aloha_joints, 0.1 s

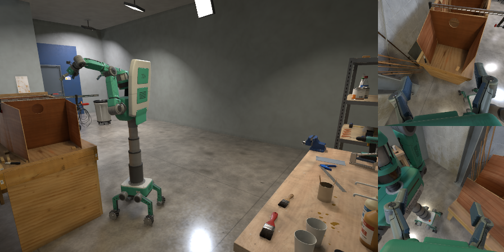R joints 152 30 63 80 9 -80 134, 367 -70 727, -28 79 -55, 96 20 -21, 116. L joints 170 -17 -84 97 61 -93 106, 308 517 726, 75 -6 -66, 0 -100 9, 116. Torso joints 467. Base. Camera -1111 2041 756, 22 -95 -24, -97 -22 0
[2.962, -0.301, -1.458, 1.701, 1.071, -1.623, 1.844, 1.00, 2.646, 0.521, 1.107, 1.395, 0.158, -1.395, 2.331, 1.00, 0.467, 0.000, 0.000, 0.000]

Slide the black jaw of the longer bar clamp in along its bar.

[2.964, -0.304, -1.459, 1.702, 1.070, -1.625, 1.844, 1.00, 2.648, 0.526, 1.107, 1.400, 0.158, -1.394, 2.332, 1.00, 0.467, 0.027, 0.008, 0.109]
